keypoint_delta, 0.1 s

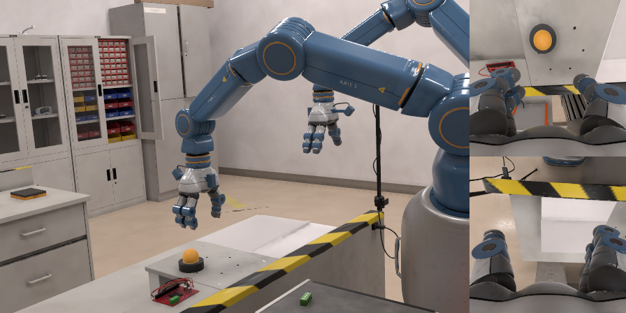R 243 214 1448, 0 100 0, -65 0 -76, 115, tips 0 -72 116, 15 70 117, -15 70 117. L -98 326 1178, 0 100 1, 65 0 76, 70, tips 0 47 116, 15 -45 118, -16 -45 117. Camera 465, -1 16 99, 100 6 0

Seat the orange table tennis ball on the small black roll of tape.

done
